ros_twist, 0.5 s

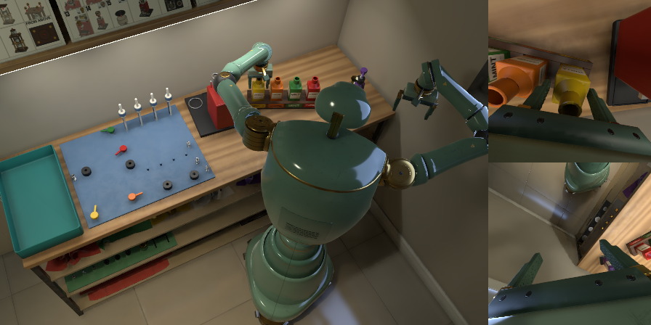R 397 -260 1186, 0 0 -100, 0 100 0, 110. L 562 383 917, -1 -1 -100, -37 93 0, 70. Base. Camera -853 30 2451, 53 15 -83, 33 -94 4

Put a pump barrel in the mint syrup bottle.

right_twist: {linear: {x: 0.000, y: 0.000, z: 0.000}, angular: {x: 0.00, y: 0.00, z: 0.00}}
right_gripper: {position: 0.110}
left_twist: {linear: {x: 0.004, y: 0.062, z: 0.203}, angular: {x: 0.00, y: -0.01, z: 0.00}}
left_gripper: {position: 0.057}
cmd_vel: {linear: {x: 0.000, y: 0.000}, angular: {z: 0.000}}
